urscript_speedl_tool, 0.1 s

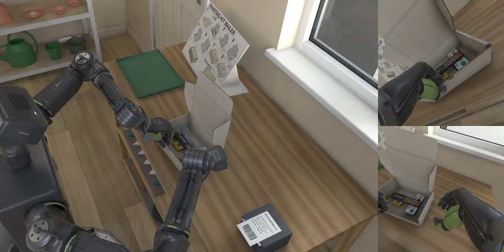R 73 879 712, -23 91 36, 85 0 53, 31, tips 15 24 125, 21 70 125, 4 70 125, -12 70 121, -28 73 109. L -69 983 880, 8 100 4, -88 9 -47, 0, tips 16 -38 124, 21 -51 126, 4 -51 124, -12 -49 122, -27 -48 109. Base. Camera 1843, 2 71 70, 100 -2 0

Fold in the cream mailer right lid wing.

speedl(in_tool([0.000, 0.000, 0.000, 0.00, 0.00, 0.00]), a=5) # right
rq_move(172) # right
set_thumb([0.000, 0.000, 0.000]) # right
set_index([0.000, 0.000, 0.000]) # right
set_middle([0.000, 0.000, 0.000]) # right
set_ring([0.000, 0.000, 0.000]) # right
set_little([0.000, 0.000, 0.000]) # right
speedl(in_tool([0.000, 0.000, 0.000, 0.00, 0.00, 0.00]), a=5) # left
rq_move(248) # left
set_thumb([-0.001, 0.020, 0.002]) # left
set_index([0.001, -0.019, 0.001]) # left
set_middle([-0.001, -0.022, 0.001]) # left
set_ring([-0.001, -0.022, 0.001]) # left
set_little([0.000, -0.016, 0.000]) # left
set_base([0.000, 0.000, 0.00])
